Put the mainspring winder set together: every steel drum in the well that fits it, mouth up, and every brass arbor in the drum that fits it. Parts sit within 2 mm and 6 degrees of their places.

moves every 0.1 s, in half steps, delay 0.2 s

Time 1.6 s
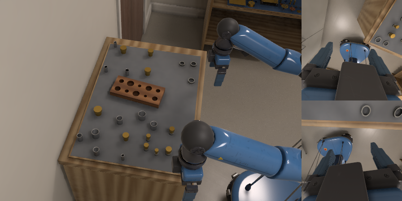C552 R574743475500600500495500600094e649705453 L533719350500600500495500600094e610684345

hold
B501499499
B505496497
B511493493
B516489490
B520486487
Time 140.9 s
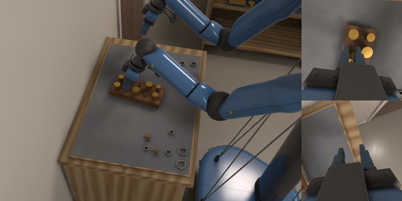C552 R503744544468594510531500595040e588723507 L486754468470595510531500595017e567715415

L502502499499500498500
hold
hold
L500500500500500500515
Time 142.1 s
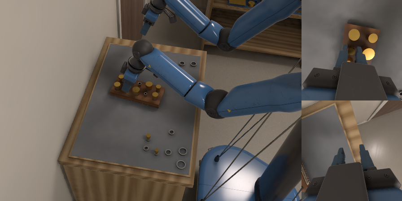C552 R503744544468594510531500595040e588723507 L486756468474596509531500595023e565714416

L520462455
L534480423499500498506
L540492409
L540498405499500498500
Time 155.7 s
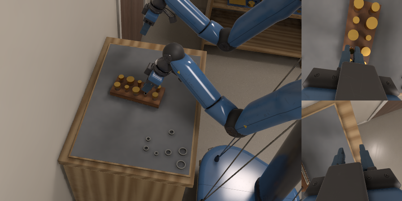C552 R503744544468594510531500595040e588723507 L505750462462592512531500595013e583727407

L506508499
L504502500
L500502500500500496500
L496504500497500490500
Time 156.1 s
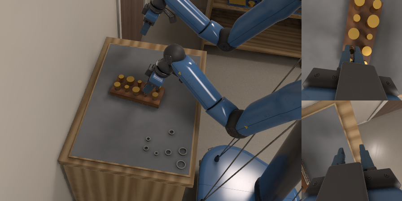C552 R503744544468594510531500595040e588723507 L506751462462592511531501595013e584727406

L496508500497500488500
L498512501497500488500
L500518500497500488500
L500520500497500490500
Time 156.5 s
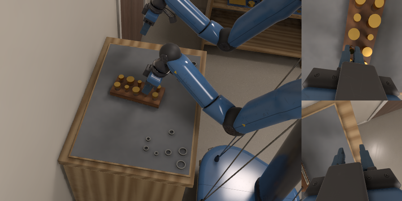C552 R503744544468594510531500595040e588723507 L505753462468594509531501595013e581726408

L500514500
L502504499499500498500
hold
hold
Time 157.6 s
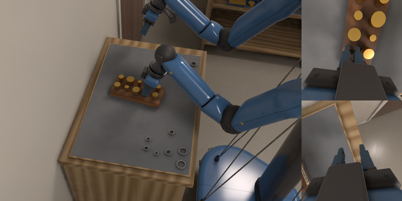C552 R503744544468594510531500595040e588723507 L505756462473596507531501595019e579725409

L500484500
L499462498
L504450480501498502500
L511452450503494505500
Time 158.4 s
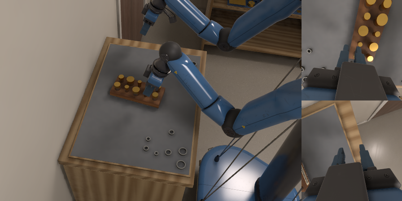C552 R503744544468594510531500595040e588723507 L508744450469595508526501596019e583728402

L517480421503490510500
L515484435501490511500
L510488457499492507500
L504494480
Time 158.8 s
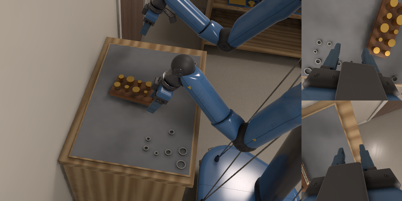C552 R503744544468594510531500595040e588723507 L511739434462592508519500598059e590732395

hold
L498500501500500500500
hold
hold
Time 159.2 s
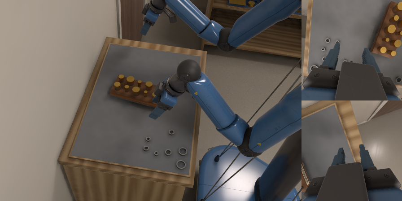C552 R503744544468594510531500595040e588723507 L513738428459591506516500599060e592733392

L502500499
hold
hold
hold
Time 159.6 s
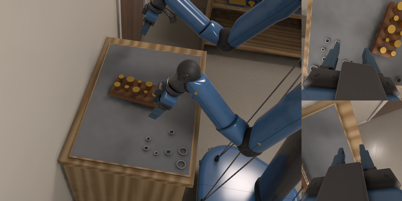C552 R503744544468594510531500595040e588723507 L513738428459591507516500599060e592733392

hold
hold
hold
hold
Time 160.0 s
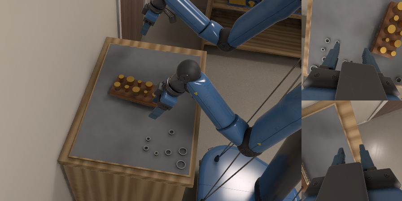C552 R503744544468594510531500595040e588723507 L513738428459591507516500599060e593733392

hold
hold
hold
hold
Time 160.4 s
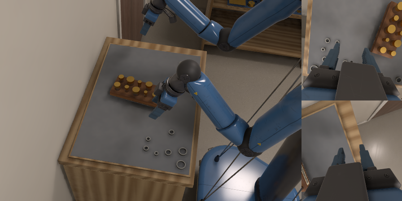C552 R503744544468594510531500595040e588723507 L513738428459591507516500599060e593733392

done
